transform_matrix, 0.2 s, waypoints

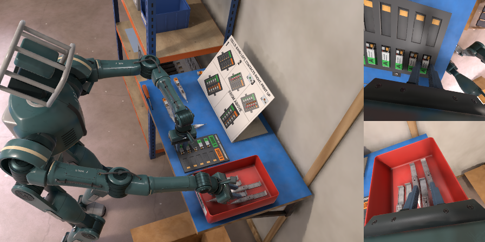R 780 -43 59, 69 31 -66, 41 -91 0, 30. L 523 142 24, 0 0 -100, -87 -50 0, 20. Base. Camera 614 -767 1378, -7 61 -79, 98 18 6
right matrix: 0.602 0.406 0.687 0.780 0.266 -0.914 0.307 -0.043 0.753 -0.002 -0.659 0.059; gripper: 0.030
left matrix: 0.501 -0.866 0.001 0.523 -0.866 -0.501 0.000 0.142 0.001 -0.001 -1.000 0.024; gripper: 0.020
base: 0.000 0.000 0.000

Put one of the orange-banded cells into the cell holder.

right matrix: 0.602 0.407 0.687 0.776 0.267 -0.914 0.307 -0.045 0.752 -0.002 -0.659 0.077
left matrix: 0.501 -0.866 0.001 0.523 -0.866 -0.501 0.000 0.142 0.001 -0.001 -1.000 0.034; gripper: 0.031
